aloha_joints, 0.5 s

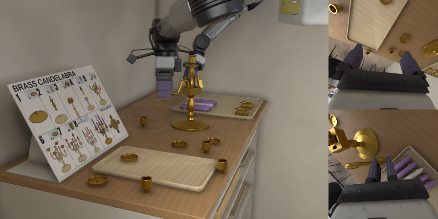R joints 59 81 -101 105 103 -25 -26, 394 -424 1032, 31 44 -84, 55 -81 -22, 17. L joints 74 35 -98 106 72 -77 74, 467 130 1092, 0 0 -100, 0 -100 0, 94. Torso joints 581. Base. Camera 403 1200 1321, 6 -96 -26, -100 -6 1
[1.297, 0.613, -1.718, 1.852, 1.265, -1.348, 1.291, 1.00, 1.025, 1.419, -1.760, 1.830, 1.803, -0.431, -0.458, 0.18, 0.581, 0.000, 0.000, 0.000]

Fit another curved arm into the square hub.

[1.299, 0.613, -1.717, 1.853, 1.266, -1.349, 1.291, 1.00, 1.131, 1.352, -1.760, 1.981, 1.119, -0.320, 0.088, 0.00, 0.580, 0.000, 0.000, 0.000]
